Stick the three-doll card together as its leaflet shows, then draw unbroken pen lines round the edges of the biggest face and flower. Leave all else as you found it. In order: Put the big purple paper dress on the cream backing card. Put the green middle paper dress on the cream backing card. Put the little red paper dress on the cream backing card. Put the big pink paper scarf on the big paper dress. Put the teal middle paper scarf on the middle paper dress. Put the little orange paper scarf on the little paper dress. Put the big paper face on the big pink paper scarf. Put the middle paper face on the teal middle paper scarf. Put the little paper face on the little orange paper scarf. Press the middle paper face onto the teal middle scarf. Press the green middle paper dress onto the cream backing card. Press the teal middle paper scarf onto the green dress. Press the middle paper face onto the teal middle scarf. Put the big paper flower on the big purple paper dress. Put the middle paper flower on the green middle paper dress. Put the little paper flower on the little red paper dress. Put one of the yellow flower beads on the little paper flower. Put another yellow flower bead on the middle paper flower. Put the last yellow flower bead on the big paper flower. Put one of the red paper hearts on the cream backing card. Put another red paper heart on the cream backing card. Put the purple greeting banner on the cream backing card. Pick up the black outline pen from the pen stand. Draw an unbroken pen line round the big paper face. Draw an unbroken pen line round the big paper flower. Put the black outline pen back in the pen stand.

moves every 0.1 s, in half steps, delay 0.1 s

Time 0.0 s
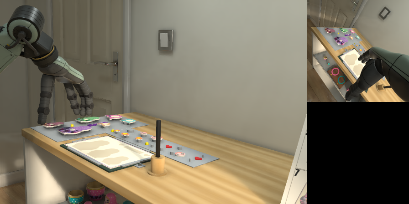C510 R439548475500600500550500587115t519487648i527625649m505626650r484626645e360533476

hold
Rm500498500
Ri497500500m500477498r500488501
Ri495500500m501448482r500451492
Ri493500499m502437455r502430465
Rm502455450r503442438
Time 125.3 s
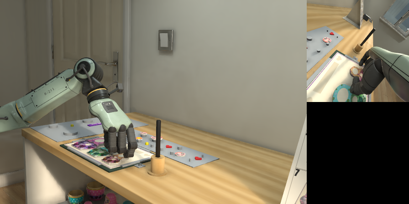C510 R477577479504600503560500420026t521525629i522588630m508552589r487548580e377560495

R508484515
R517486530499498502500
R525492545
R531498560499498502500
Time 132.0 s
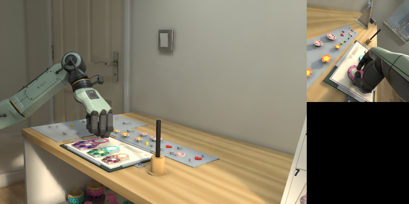C510 R457576515500600500566500425000t522543629i525566631m508553590r487549580e366564509

R500506500t500504500i500496500
Rt500504500
Rt500504500
Rt500501499i500498499
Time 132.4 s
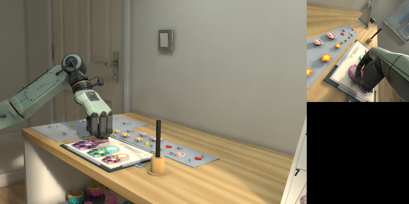C510 R457577515500600499566500425000t522547629i525563632m508553590r487549580e365565508

Rt501503498i501496498m500500498r500500498
Rt501505497i501494496m500499496r500500496
Rt501506497i501494496
R500496500t501503498i501497498m500500498
R500490500t500493501i499509500m500500501r500500501
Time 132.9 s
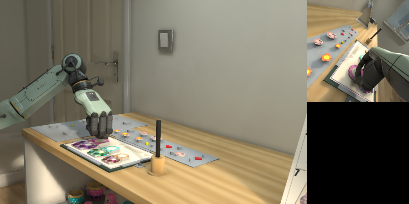C510 R457577515500600500566500425000t522548628i525562631m508552586r487549576e365564509

R510484503t500484501i498520500m500500503r500500503
R527484509t500481499i497523500m500500503r500500504
R547488514t500485499i498517500
R563494517t500491501r500500501
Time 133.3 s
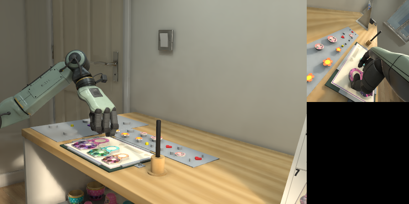C510 R463574517499600499566500425020t522529628i523585630m508552589r487549580e371561510

R575498520t499495501
R580498523t500498500
R584498525501498498500
R584500523
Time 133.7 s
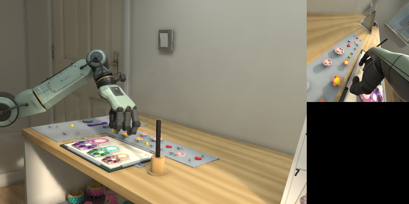C510 R480573522499600499566500425026t522525628i522588630m508552589r487549580e384552515

R582500524
R579500525
R569502522
R556506518
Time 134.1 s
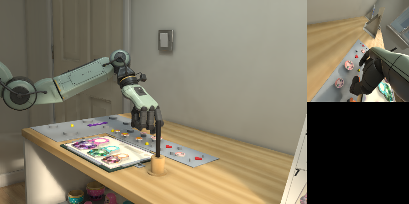C510 R498574527498600499566500425026t522525628i522588630m508552589r487549580e397539519

R539508512
R518512504
R504512502501498498500
hold
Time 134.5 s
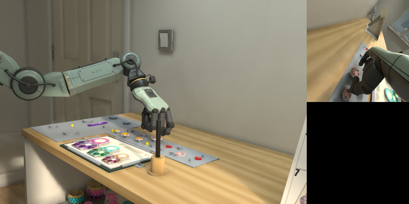C510 R503576528499600499567500425026t522525628i522588630m508552589r487549580e400534520

hold
R500502500
R500504500
R500506500
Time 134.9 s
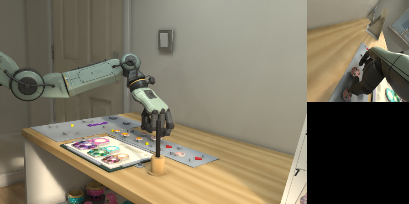C510 R503577528499600500567500426026t522525628i522588630m508552589r487549580e400535520

R500506500
R500508500
R500508500
R500506500
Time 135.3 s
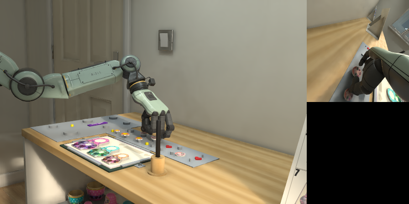C510 R503578528499600500567500426026t522525628i522588630m508552589r487549580e400535519

R500506500
hold
R498502499
hold
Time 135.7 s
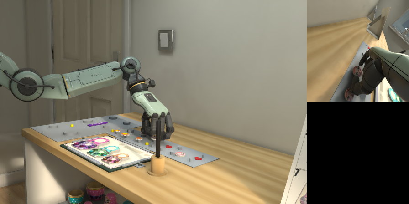C510 R503579528499600500567500426026t522525628i522588630m508552589r487549580e400535519

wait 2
Rt500503500i500496500
Rt500505500i500495500
Ri501495500
Rt500503500i501495500
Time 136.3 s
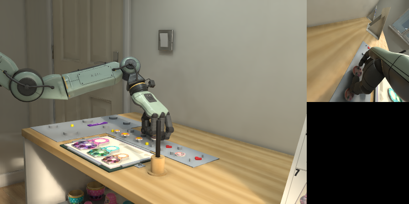C510 R503579528499600500567500426021t522528628i522584630m508552589r487549580e399535519

Rt500502500i501495500
Rt500502500i499500500
Rt500499500i500499499
Rt500500499i500497499r500500499
Rt500501499i501495498m500500497r500500497
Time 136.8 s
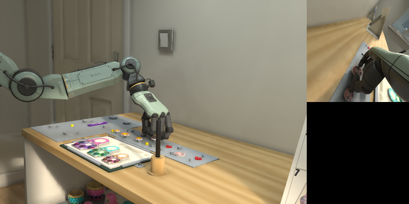C510 R503579528499600500567500425018t522530628i523582631m508552589r487549580e400535519

Rm500500496r500500496
Rt500503499i501494498
Rt500504499m500500496r500500497
Ri501493498m500500496r500500497
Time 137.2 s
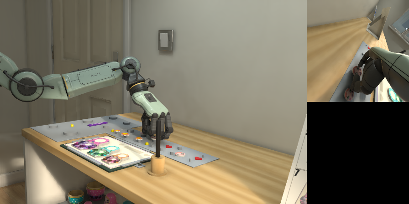C510 R503579528499600500567500426017t523530628i523582630m508552585r487549575e400535519

Rt500505499m500500496r500500497
Rm500500496r500501497
Rt500505498m500500496r500501497
hold
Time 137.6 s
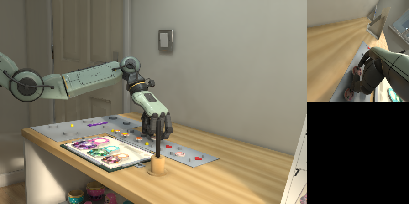C510 R503579528499600500567500426017t523530629i523581631m508553579r487550571e400535519

R500500500m500501497r500501497
R500496500
R500490500
R499486502m500501499r500501498
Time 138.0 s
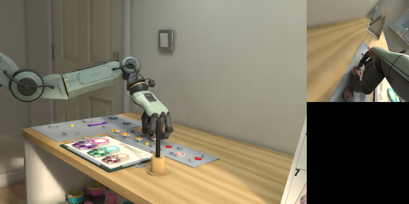C510 R503578528499600500567500426018t523530629i523581631m508554576r487551569e400535519

R497484501
R492484498
R482486496
R467492491
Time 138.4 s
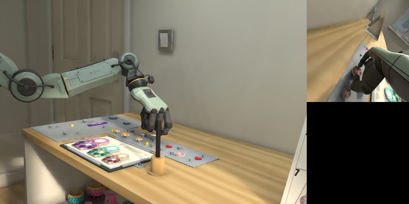C510 R501575528500600500567500426018t523530629i523581631m508554575r486551567e398537519

R453496486
R442496483
R434496481
R425498480
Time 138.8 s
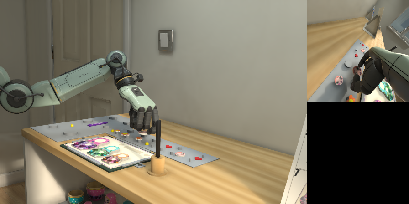C510 R488574524500600500567500426018t523530629i523581631m508554575r486551567e389547516

R422500478
R421500475
R425500477499500502500
R430500479
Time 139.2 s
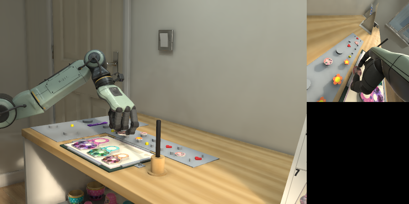C510 R471574519501600500567500426018t523530629i523581631m508554575r486551567e376558512

R440500482
R447502486
R459506489
R471510491
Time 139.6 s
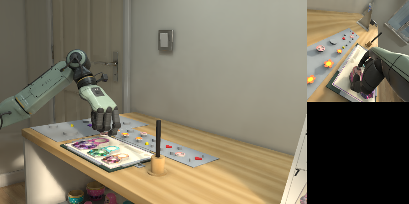C510 R459574516500600500567500426018t523530629i523581631m508554575r486551567e368563509

R485510495
R494512499
R497510501
R500510500
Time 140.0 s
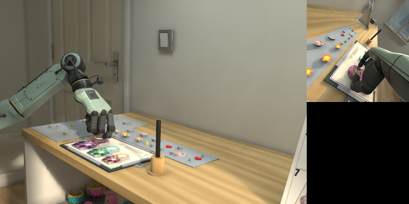C510 R457576515500600500567500426018t523530629i523581631m508554575r486551567e365565508

R500506500
hold
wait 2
R502502501
R503502499
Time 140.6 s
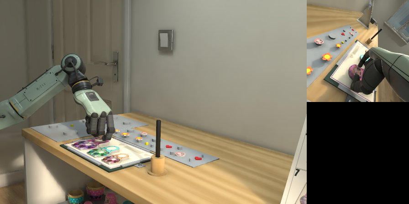C510 R457577515500600500567500426018t523530629i523581631m508554575r486551567e365565508

R501502498
hold
hold
hold
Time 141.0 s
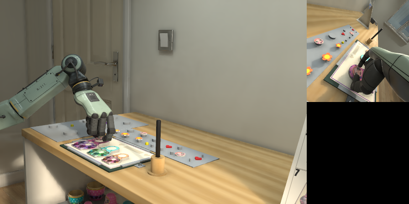C510 R457578515500600500567500426018t523530629i523581631m508554575r486551567e365565508

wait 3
R500502500
hold
R498502499
R498502499
R500502500
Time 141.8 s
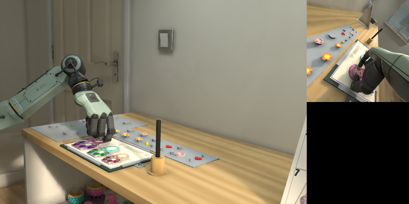C510 R457578515500600500567500426018t523530629i523581631m508554575r486551567e364565508

R500502500
R500502500
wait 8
R498500499
hold
hold
R500498500
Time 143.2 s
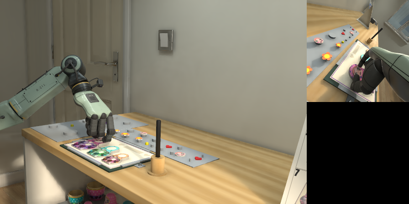C510 R457578515500600500567500426018t523530629i523581631m508554575r486551567e364565508

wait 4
R500498500
R498496499
hold
hold
hold
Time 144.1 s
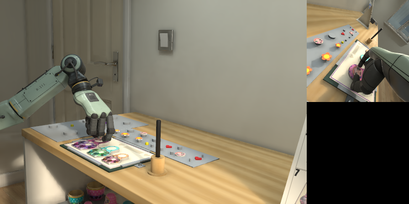C510 R457578515500600500567500426018t523530629i523581631m508554575r486551567e365565508

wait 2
R500498500
R502496501
R500496500
R500496500
R500500500
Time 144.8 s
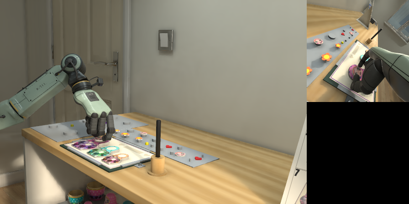C510 R457577515500600500567500426018t523530629i523581631m508554575r486551567e365565508

hold
R499504502
R499504502
hold
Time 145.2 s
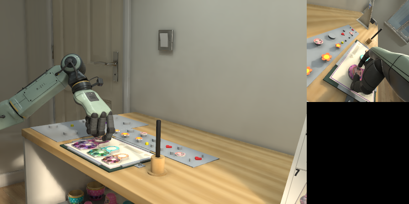C510 R457578515500600500567500426018t523530629i523581631m508554575r486551567e365565508

R500502500
hold
hold
hold
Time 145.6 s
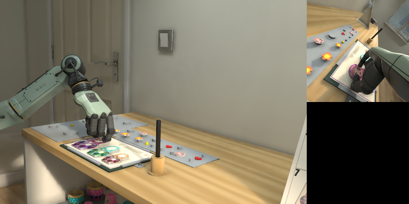C510 R457578515500600500567500426018t523530629i523581631m508554575r486551567e365565508

hold
R498500499
R499502497
hold
R500502500
hold
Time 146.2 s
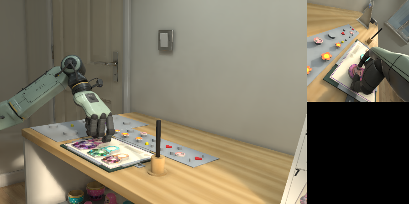C510 R457578515500600500567500426018t523530629i523581631m508554575r486551567e364565508

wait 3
Rt500502499i501496499
Rt500499500i500499500
Ri500501500
Rt500499500
Rt500499500i500502500
Rt500498500i500502500
hold
Ri500502500m500499504r500499504
hold
R500498500
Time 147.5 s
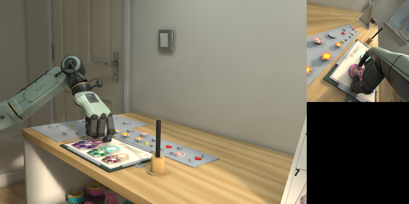C510 R457579515500600500567500426022t523528629i523585631m508554578r487551569e364565508

R500496500
R500494500m500499503r500499503
R500494500i500499500m500499506r500498505
R500494500m500500507r500499506
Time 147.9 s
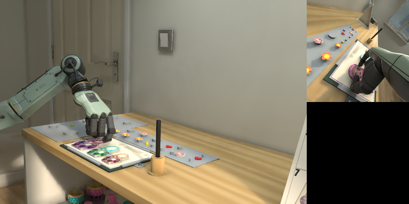C510 R457578515500600500567500426022t523528629i523585631m508553581r487550573e365565508

R499494502m500500506r500499505
Rm500500504r500500504
hold
Rm500500501r500500501
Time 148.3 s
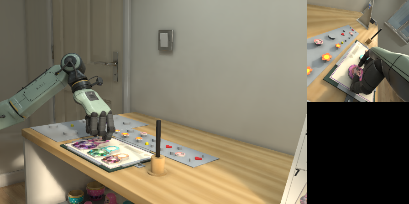C510 R457577515500600500567500426021t523528629i523584631m508552589r487549579e365565508

hold
Rt499504500i500496500m500500501
R502500501t500507500i501493500
Rt500510500i501490500
Rt500509500i500494500
Rt500507500i501494500
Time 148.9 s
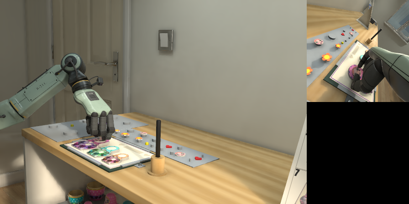C510 R457577515500600500567500426009t522536629i524576631m508552590r487549580e365565508

Rt500497500i500498499
Rt500495499i501496498m500500498r500500499
Rt500497500i500499500m499500500r500500501
Rt500503500
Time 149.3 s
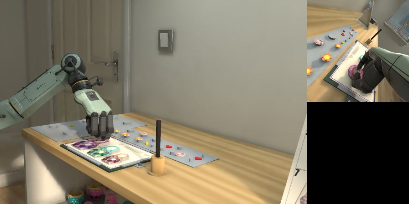C510 R457577515500600500567500426007t522536628i524571630m508552589r487548579e365565508

Rm500500501r500500501
Rt500505500
Rt500501499i500498499r500500499
Rt500502498i500496498m500500498r500500497
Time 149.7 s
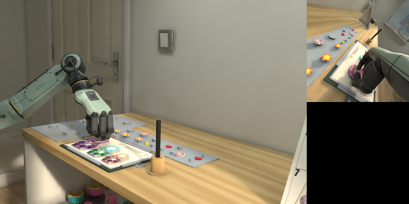C510 R457577515500600500567500426003t522540629i524572631m508552589r487548580e365565508

Rt500501500i500499500m500501500r500500499
Rt500501500i500499500m500501500
Rt500501501i500502501m500500501r500500502
Rr500500501
hold
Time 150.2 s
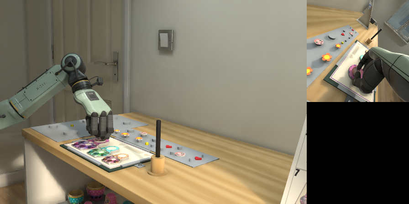C510 R457577515500600500567500426001t523542628i524571631m508552589r487548580e365565508

hold
R500502500
hold
R500504500
R500504500
R501504498
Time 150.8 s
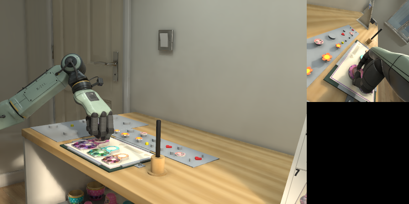C510 R457578515500600500567500426001t523542628i524571631m508552589r487548580e365565508

R501504498
R500506500
hold
R499508502i499501501
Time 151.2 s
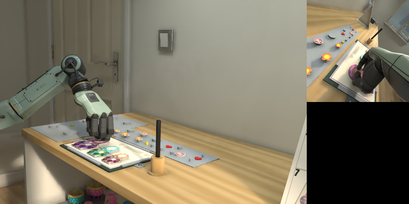C510 R457578515500600500567500426001t522542628i525571630m508552589r487548580e365565508

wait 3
Ri499501502
Rt500499501
Ri499502502
hold
Ri499502502
hold
R498506499
R497504501i499503503
R497500501
R498498499
R498496499
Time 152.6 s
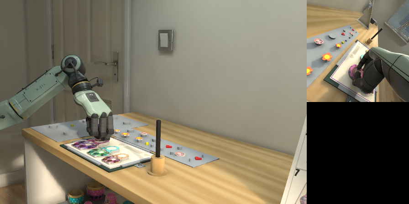C510 R457578515500600500567500426001t522541629i524571631m508552589r487548580e365565508

R500496500
R500496500
Ri500499498
Ri501498498
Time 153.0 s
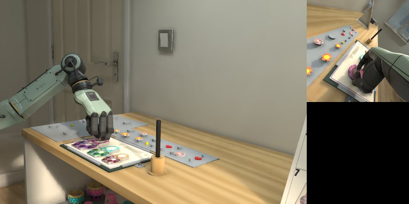C510 R457577515500600500567500426002t522541629i524573633m508552589r487548580e365565508

hold
Rt500501499
Rt500497500i499503500
Rt500493500i499507500
Rt500490501i498510499
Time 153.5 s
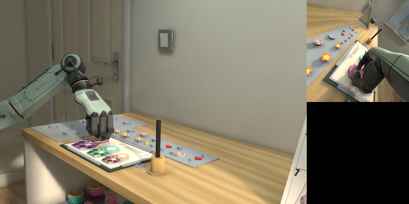C510 R457577515500600500567500426006t522538629i524575631m508552589r487548580e365565508

Rt500489501i499511499
Rt500492501
Rt500496499
hold
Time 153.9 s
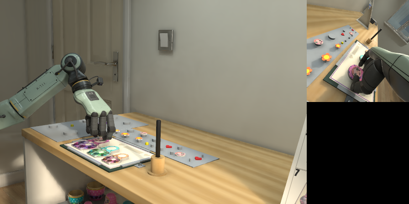C510 R457577515500600500567500426022t522527629i523586630m508552589r487548580e365565508

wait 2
R500502500
hold
R500504500
R500506500
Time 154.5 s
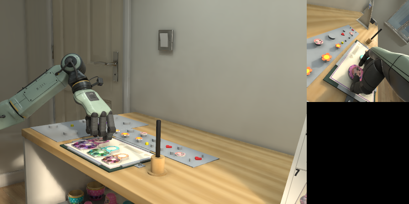C510 R457577515500600500567500426022t522527629i523586630m508552589r487548580e365565508

hold
R498504499
hold
R500502500
